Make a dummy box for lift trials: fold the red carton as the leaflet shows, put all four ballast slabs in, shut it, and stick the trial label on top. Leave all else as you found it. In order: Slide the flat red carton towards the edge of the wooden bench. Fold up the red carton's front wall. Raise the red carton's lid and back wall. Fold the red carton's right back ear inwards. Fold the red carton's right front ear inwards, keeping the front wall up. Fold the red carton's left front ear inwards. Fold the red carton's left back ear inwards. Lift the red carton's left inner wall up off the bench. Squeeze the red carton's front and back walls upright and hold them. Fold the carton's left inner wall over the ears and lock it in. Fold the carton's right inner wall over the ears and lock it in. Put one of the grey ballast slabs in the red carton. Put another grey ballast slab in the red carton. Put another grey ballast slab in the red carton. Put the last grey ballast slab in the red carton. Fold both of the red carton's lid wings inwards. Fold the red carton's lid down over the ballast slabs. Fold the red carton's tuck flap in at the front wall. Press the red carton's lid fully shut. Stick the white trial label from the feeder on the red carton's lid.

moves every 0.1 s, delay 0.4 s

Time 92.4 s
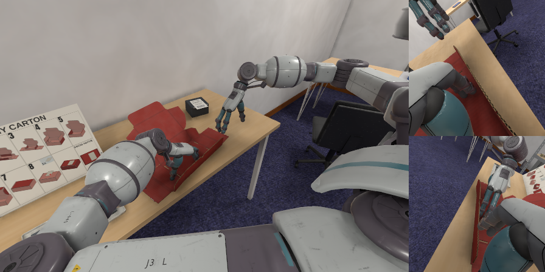C538 R533633440509599492422502437119t521486652i530630653m505630654e658576457 L477660394501600503429503430119t522516651i530371654m507366654e438582269

hold
Lt493475505m503515504
Lm503516504
hold
Lt493475505m503517504
Lt493475504
Lt493474504m502518503
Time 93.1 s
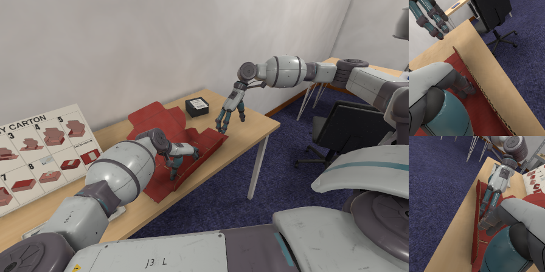C538 R533633440509599492422502437119t521486652i530630653m505630654e658576457 L477660394501600503428503430119t522516651i530371654m506367654e438582269

hold
hold
Lt494473505m503519503
hold
Lt494474505m503520503
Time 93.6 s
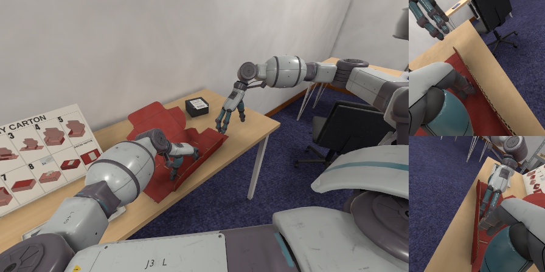C538 R533633440509599492422502437119t521486652i530630653m505630654e658576457 L477660394501600504428503431119t521515651i530371654m506367654e438583269

hold
Lt494475505
Lm503521503
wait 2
Lt494474505m503521503
Lm503522503
hold
Lt494473505
Lm503523503
Lt495473505
Lt495472505
hold
Lm503524503
Lt495471505m503524502
Lm503525502
hold
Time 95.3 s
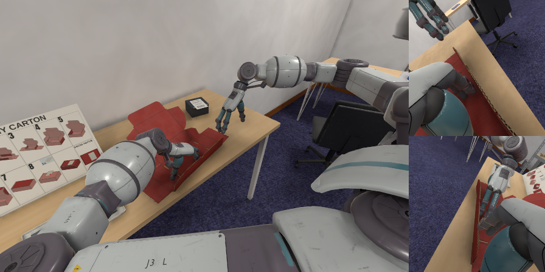C538 R533633440509599492422502437119t521486652i530630653m505630654e658576457 L478660394501600504428503431119t521516651i530371654m506368654e438583269

Lt495470505
Lt496470505
Lm503524503
Lt496470505
hold
hold
Lt496471505m502522503
Lm501522503
Lt496472505m501521503
hold
Lt496473505
Lm501520504
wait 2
Lt496474505m501519503
hold
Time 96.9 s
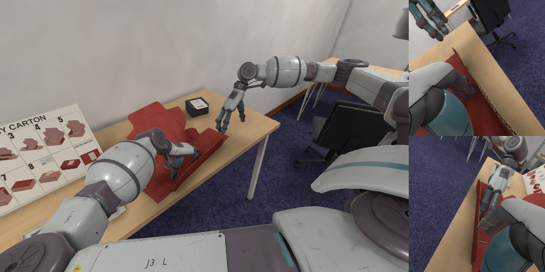C538 R533633440509599492422502437119t521486652i530630653m505630654e658576457 L478660394501600504427504431119t521515652i530371654m506371654e438583269

Lm501518502
hold
Lm501517502
hold
Lm501516502
hold
Lm501515502
hold
Lt496474505
hold
Lm501514503
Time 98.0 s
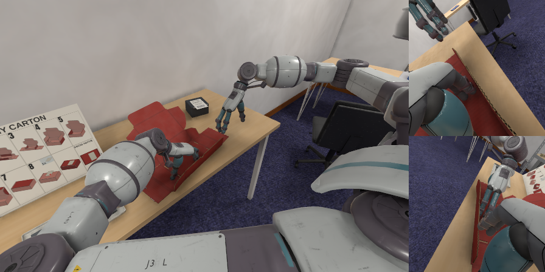C538 R533633440509599492422502437119t521486652i530630653m505630654e658576457 L478660394501600504427504432119t521514652i530371654m506371655e438583269

hold
Lt497474505
hold
Lt497474504m501514502
hold
Lm501513502
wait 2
L499522500499501498500t498474505m501513503
L499516500500500497500
L499511500501499496500t498475505e501503496
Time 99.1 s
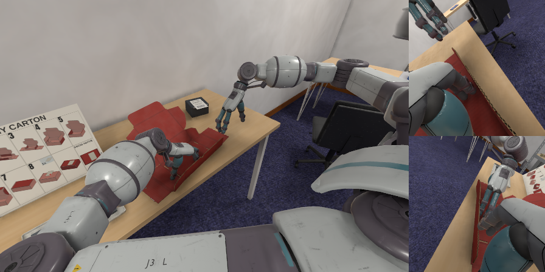C538 R533633440509599492422502437119t521486652i530630653m505630654e658576457 L478660394501600503427503432119t521514652i530371654m506370654e438583269

L499505500503499495500t499477504m501513503
R512504496 L501504499503503495500m500509502
R531509489501500499500 L504506497502509496500t501482503m500497500
R545512485 L507507496502512497500t501487502m499489498
R548513483501501499500e545496490 L508508496502513497500t501489502m499488497
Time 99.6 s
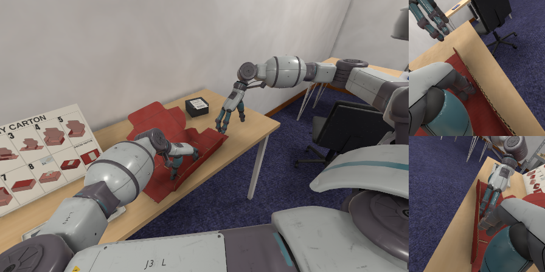C538 R533634441509599492422502437119t521486652i530630653m505630654e658576457 L477660394502600504428504431119t520512652i530371654m507374656e438582268

R548513483500501498500 L507508495502513497500t502492501
R546512483 L505508494502513497500t502495501
R533510488500500498500 L504512495501510498500t503497501i501500500
R515505494 L503518498499506499500t502500500e501505507
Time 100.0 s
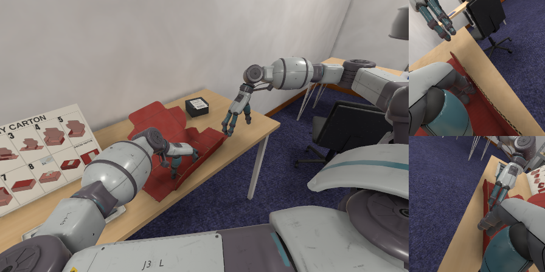C538 R543636437510599493422503437119t521486652i530630653m505630654e668577455 L478659392504600504423506437109t519504654i530371654m507378657e438583268

L502524499498502500500t502502499i502499500
L500528499498501501500t503502499i503499500
L499529498499501500500t503502499i503499500
Lt503501500
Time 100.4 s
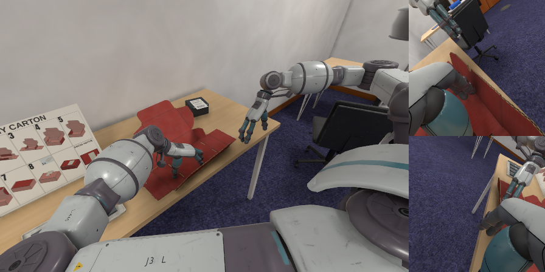C538 R561640430511599494422505438119t521486652i530630653m505630654e685576450 L480658390504600504414505449112t520502654i528371654m506370655e438584270

Lt503498500i503500500
Lt503498501
Li504500500
Lt503500500m499499502
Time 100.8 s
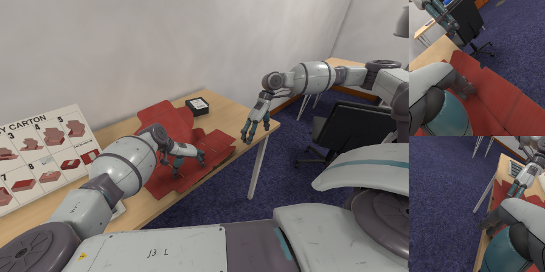C538 R562640429512599494422505438119t521486652i530630653m505630654e685575449 L481660391500600502413501450115t521506653i529370653m506370654e438583273

R497501502
R496500502 Lt503501499
Lt503499500
Lt504499500
R497501501 Lm498498502
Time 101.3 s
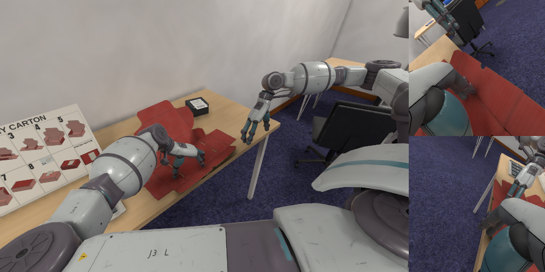C538 R562640429512599494422505438119t521486652i530630653m505630654e685575449 L481660391500600502413501450115t522506653i529371654m507370653e438583273

Lt504500501
Lt504500500i504498499
R496502501500500500500 L498526496m498497501
R493505496500499501500 L498520496t504501500
R489507492501499501500 L497514497t504500500i503497499
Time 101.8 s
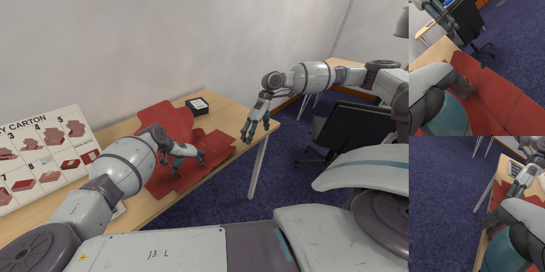C538 R562640429512599494422505438119t521486652i530630653m505630654e685575450 L481660391500600502413502450116t522507652i530371654m507371654e438583273

R488507489501498502500 L496507499m498497501
R488506488501498502500 L494501502t504502500i503496499
R489506488501498502500 L491496507i502497499m498499500
R489506488501498502500 L490492515500498500500t500503500e499495512
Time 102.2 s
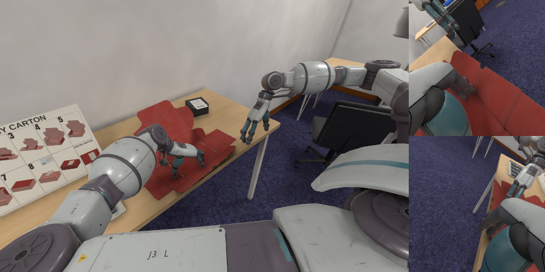C538 R561640428511599494422505437119t521486652i530630653m505630654e685576450 L481659391501600502413502451115t522507652i530372654m506370655e438583273

R490507488501498502500 L494492527500493500500t497505500i498500500m501502499e499494519
R491507488501498502500 L499495537500488500500t496505500i497500500m502502499e500497525
R490507488501498502500 L503498543500485500500e501499529
R490507488501498502500 L504502542500484500500t498501500e502500528
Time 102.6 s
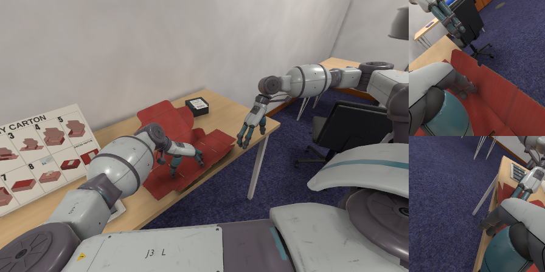C538 R556643424509600496424504436119t521486652i530630653m505630654e681578451 L478659392502600501413502451119t526508652i533370653m504367656e438584273

R490507487501498502500 L505507535500486500500e502501524
R490507487501498502500e491501503 L504511524501490501500
R491507487501499502500 L502515512
R490505488502499502500 L500517504
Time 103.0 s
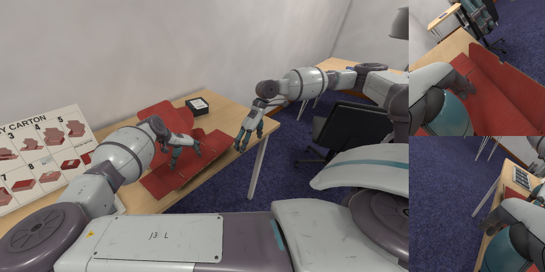C538 R552645419506600498425503433119t521486652i530630653m505630654e677579452 L478656405502600501421502439119t522514652i530370653m506369655e438582283

R490507487501498502500 L499521500
R491507489501498502500 L499525499
R494506496 L499525499
Lm498499501
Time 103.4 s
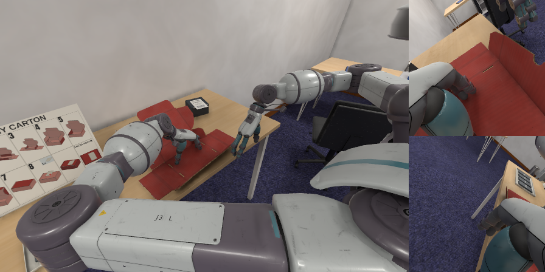C538 R548648414504600500427503432119t521486652i530630653m505630654e673580453 L479660416501600501430502428119t521514652i530370653m506370654e439583291

Lt500497501m498498502
Lt500496501
Lm497497502
Lt500495501
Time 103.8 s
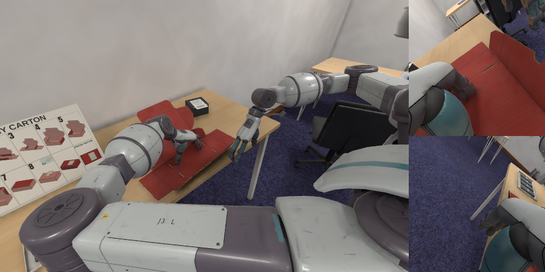C538 R545649409501600502428502430119t521486652i530630653m505630654e669582454 L480660417501600503431503428119t521516651i530370653m507371653e440584291

Lt501495502m497496502
R498502503 Lt501494502
Lt501493502
hold
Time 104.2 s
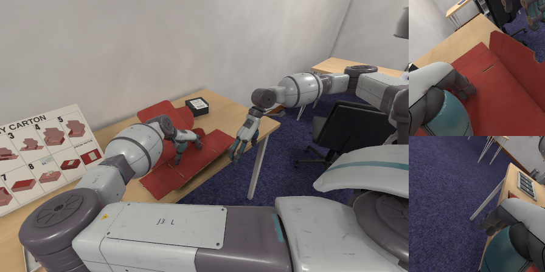C538 R545649409501600502428502430119t521486652i530630653m505630654e669582454 L480660417501600504430503428119t521516651i530370653m507371653e439584291

Lt501493502m497495502
hold
Lm496495502
Lt501492502
hold
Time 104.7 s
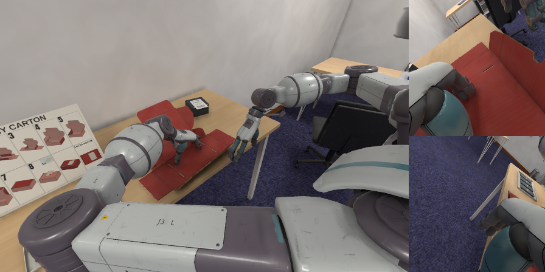C538 R545649409501600502428502430119t521486652i530630653m505630654e670582454 L480660417501600504430503428119t521516651i530370653m506371654e439584291

Lt501492502
Lm496494500
Lt501493501
hold
hold
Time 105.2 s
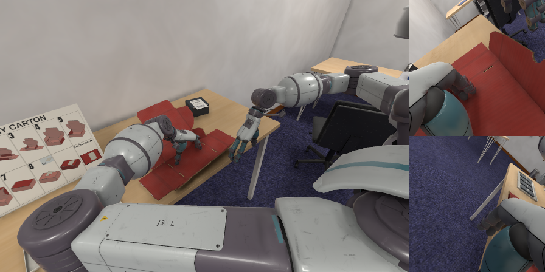C538 R545649409501600502428502430119t521486652i530630653m505630654e670582454 L479660416501600504430504429119t521515651i530370653m506371655e439584290

hold
Lt501493502
L499526501498499499500
hold
L499526500m496495500
Lt501493501
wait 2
Lt501493502
hold
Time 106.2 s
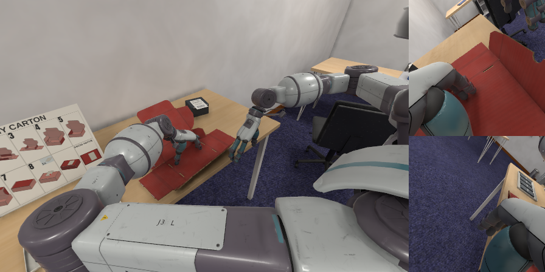C538 R545649409501600502428502430119t521486652i530630653m505630654e670582454 L479660416501600504430503429119t521515651i530370653m506370655e439584291

Lm496497501
hold
R496502504 Lt502492502
R489502511
R480503520 Lt502493502
R476502524
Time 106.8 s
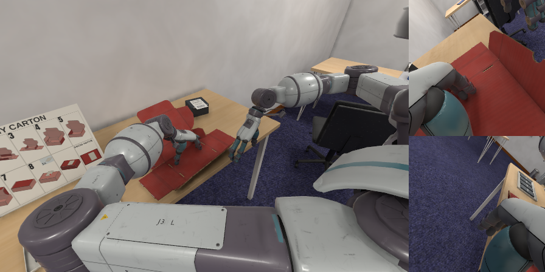C538 R545649410501600502428502430119t521486652i530630653m505630654e670582454 L479660416501600503430503429119t521515651i530370653m506370654e439584291

R476499524e482498504 Lt502494501
R477496522e482496504
R478495522e483497503
R478499521500500500500e483501502
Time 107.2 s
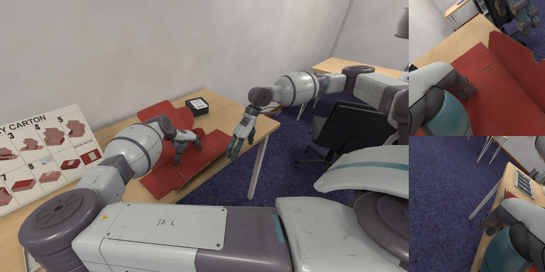C538 R542649413501600502428502430119t521486652i530630653m505630654e667583454 L479660416501600503430503429119t521514651i530370653m506369654e439584291

R478501522e483500502 Lt502494502
R478506521e482502502 Lm496498502
R479508521m500501500e483502502
R481511518
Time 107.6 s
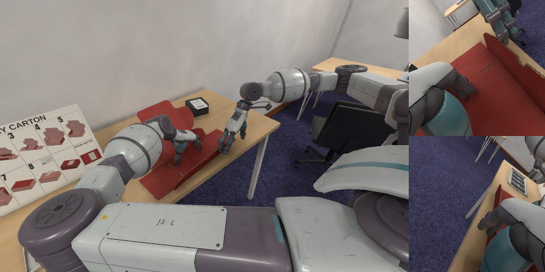C538 R532647422501600502429502430119t521486652i530630653m506630654e659582456 L479660416500600503430502429119t521514651i530370653m506368654e439584291

R483513517m498501500 Lt502493501
R487513512m497501500 Lm498498501
R493512508m496501500
R496512506 Lm498500501
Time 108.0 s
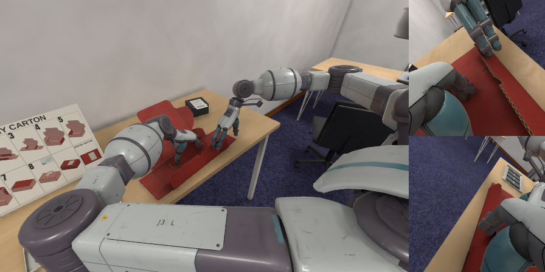C538 R525648429501600501429501430119t521486652i530630653m508630654e652583457 L480660416501600504430504429119t521515651i530370653m505370655e439584291

R496514506m495502501
R496514505m494501501 Lm499501501
Rm494502501 Lm499502501
Rm493502501
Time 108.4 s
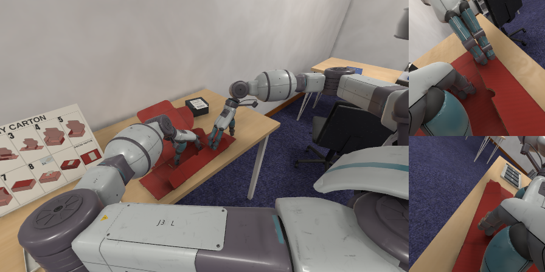C538 R522651432500600501430501429119t521486652i530630653m509630654e648585457 L479660416500600503430503429119t521514651i530370653m505367654e439584291

Rm493502501 Lm500503501
Rm492502501 Lt503493502m500503502
Rm492502501
Rm491502501 Lt503493502m500504502
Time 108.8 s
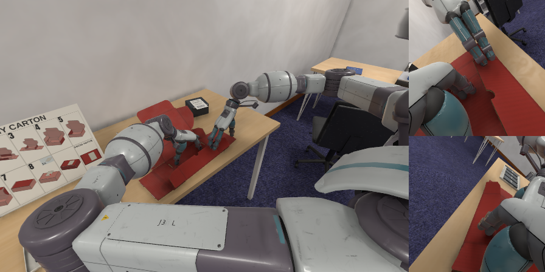C538 R522651432498600500430499429119t521486652i530630653m509630654e649586457 L479660416500600503430503428119t521515650i530370653m505367654e439584291

hold
Rm491503501 Lm500504502
hold
Rm492503501
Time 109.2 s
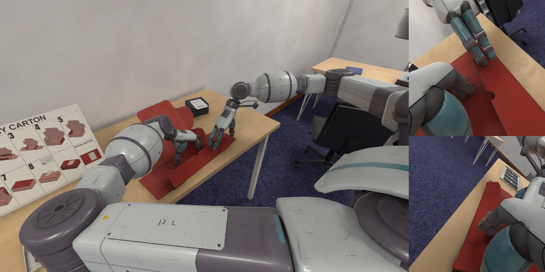C538 R522652432498600500430498428119t521486652i530630653m507630654e649587456 L479660416500600503430503428119t521516650i530370653m505368654e439584291

Lm500505503
hold
Lm500506503
hold
Rm492504500
Lm500507502
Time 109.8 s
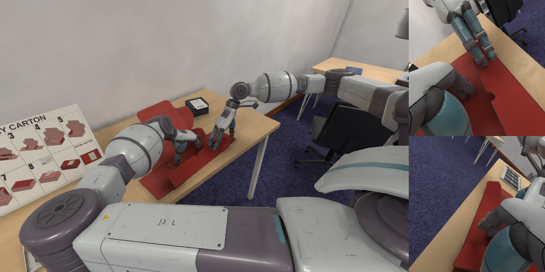C538 R522652432498600500430498428119t521486652i530630653m506629655e649587457 L479660417500600504430503428119t521516650i530370653m505368654e439584291

hold
Rm492505500
hold
Lm500507502
Lm500508502
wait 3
R497506503 Lm501509503
R500501500
R503496497m493505499
R504493496m496505499 Lm500510503
R507492493m497503499
R510494491m500501499e511491500 Lm499511503
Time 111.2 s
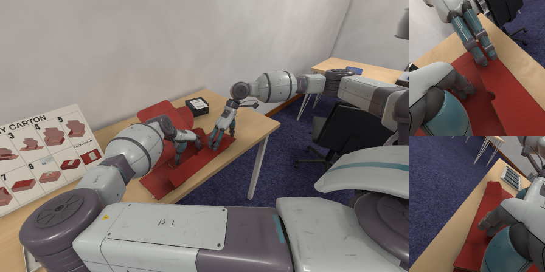C538 R522651432499600500430499428119t521486652i530630653m504630655e649587457 L479660417500600504430503428119t522516651i530370653m506368654e439584291

R514498487m501499500e514491500
R517501486m503498500 Lt501493501
R519506483m503497500 Lm499512503
R521507484m504497500 Lm499512503
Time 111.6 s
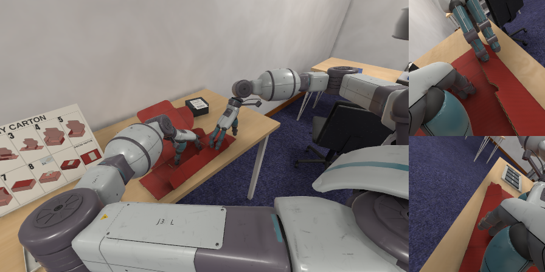C538 R525648428500600502429501430119t521486652i530630653m499635654e652584457 L479660417501600503430503428119t522515651i530370653m507368654e439584291

R528507495m504497500 Lt500493501
R534504514 Lm499513503
R538501529e541493491
R538501536e541492490 Lm499513503
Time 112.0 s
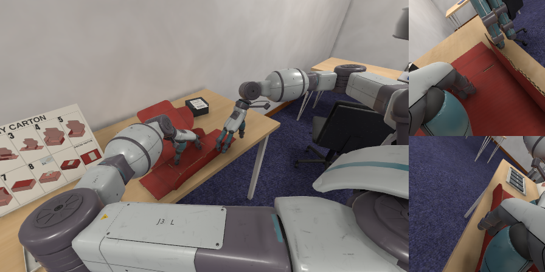C538 R533647421501600502428502430119t521486652i530630653m502632654e659582456 L479660417501600503430503428119t522516651i530370653m506368654e439584291

R538500538e538491489 Lm499513503
R537500537e534493489
R526499528e524494492 Lt500492502m499513503
hold
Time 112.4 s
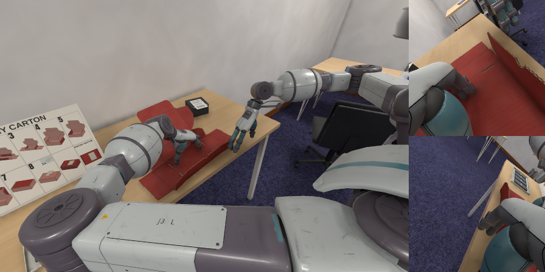C538 R548648426500600502428502430119t521486652i530630653m506630654e673581453 L479660417501600503430503428119t522516650i530370653m506368654e439584291

R499502504 Lm499513503
Lt500491502m499513503
hold
hold
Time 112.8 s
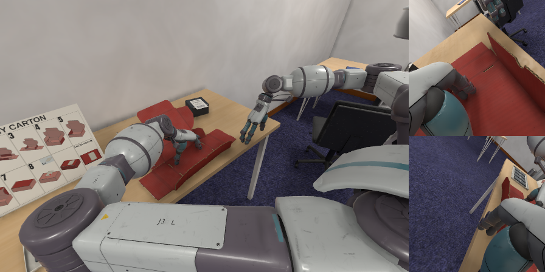C538 R562647438500600501428501430119t521486652i530630653m506630654e687578448 L480660417501600504430503428119t522517650i530370653m506369654e439584291

hold
R497503502
hold
Lt499491501
R498503503
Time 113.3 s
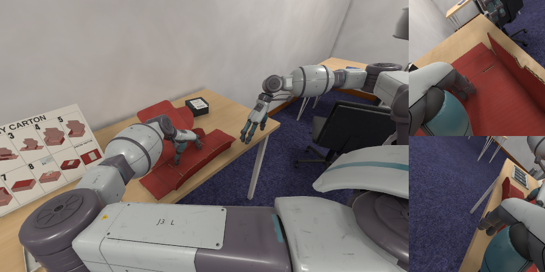C538 R562647438501600502428502430119t521486652i530630653m506630654e687578448 L480660417501600504430503428119t522517650i530370653m506369654e439584291

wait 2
R487511497498500496500 Lm500515502
R477519492496500493500
R470524491495500492500
R472521496495500493500
R477514502 Lt499491502
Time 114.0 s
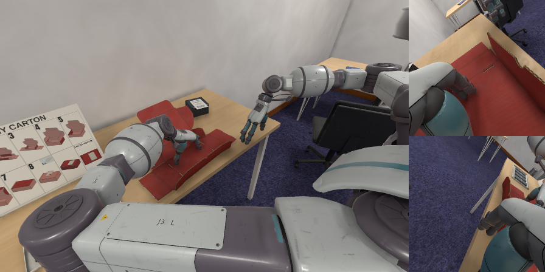C538 R562647438501600502428502430119t521486652i530630653m506630654e687578448 L479660417501600504430503428119t521517650i530370653m506369654e439584291

R481508508498500499500e481502504
R483504512499500501500
R483504513499500502500 Lm499515503
R483505513499500501500
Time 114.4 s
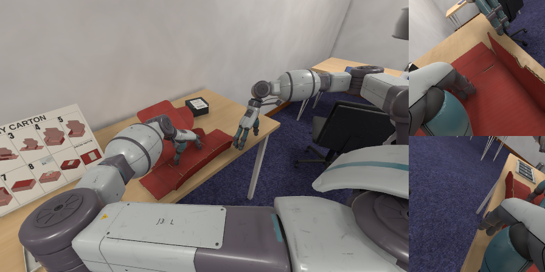C538 R553654434510599496429504430119t521486652i530630653m506630654e673583453 L479660417501600503430503428119t522517650i530370653m506369654e439584291

R482504513
R482503512m500500501 Lt499491502
R483502511 Lm500515504
R487502508
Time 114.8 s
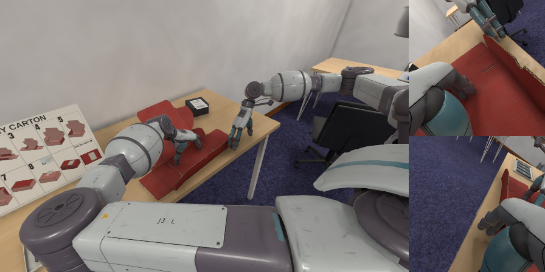C538 R546656438510599494429503430119t521486652i530630653m506630654e666584454 L480660417501600504431503428119t521518650i530370653m506369654e440584291

R492502505500501500500m497502500
Rm496504499 Lm500515503
Lt499491502
Rm495505498
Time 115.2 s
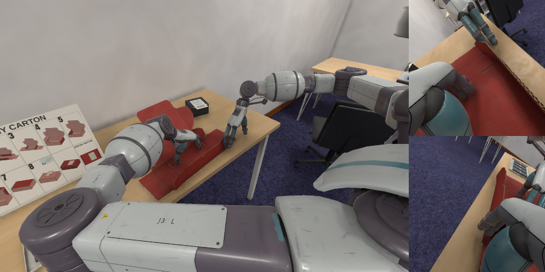C538 R540656441510599493429502429119t521486652i530630653m508628655e660586455 L480660417501600504430503428119t521517650i530370653m506369654e440584291

Rm494506498
hold
Rm493507498
Rm493507498
Rm492507498
Rm492507498
R494502503501503501500
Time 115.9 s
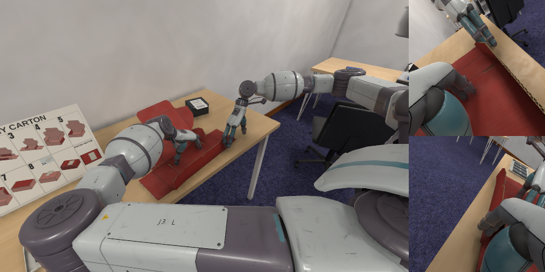C538 R540656442509599493430501428119t521486652i530630653m508628655e660586455 L480660417501600504431504428119t521518650i530370653m505370655e440584290

R496503502506502506500m492508497e514495499
R498504501512502511500e525494497 Lm501514502
R499504501514502514500m493509497e531495495 Lm502514502
R498504500513502514500
R494503501511502512500m495508498
R488502502508502509500
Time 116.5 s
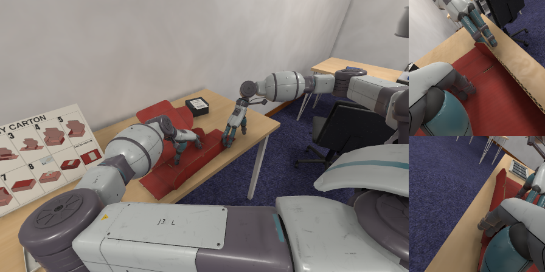C538 R540657442505600496430501428119t521486652i530630653m506628655e662586455 L480660417501600504431504428119t521518650i530370653m505370655e440584290

R483503504
R481503505m498501500
R486502504m499500500
Rm500499501
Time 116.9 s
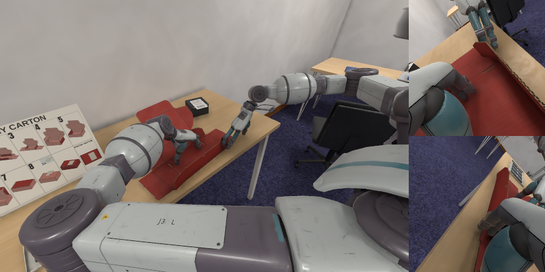C538 R539658442488598515430502429119t521486652i530630653m502633653e672585453 L479660417501600504431503428119t521517650i530370653m505370654e439584291

Rm500498501 Lm502515503
R498503502m501498501
Rm502498501
Rm502498500
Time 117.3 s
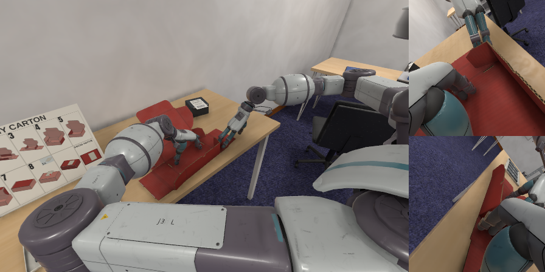C538 R534658443484597518429502429119t521486652i530630653m501635653e669586453 L479660417501600504431503427119t521517650i530370653m506370654e439584291

Rm503498500
R498504502m503499500
Rm503500500
Rm503500500
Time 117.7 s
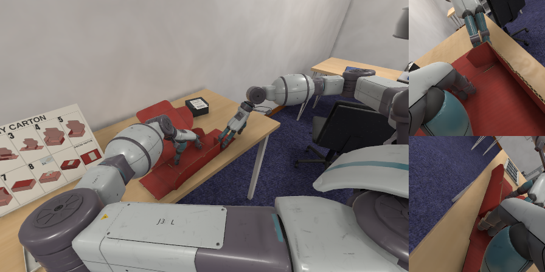C538 R534657443484597518429501430119t521486652i530630653m501633654e669586453 L479660417501600504431503427119t521517650i530370653m506370654e439584291

hold
hold
R486502501497500496500m500501500 Lm501515503
R474501498493499492500m499501500
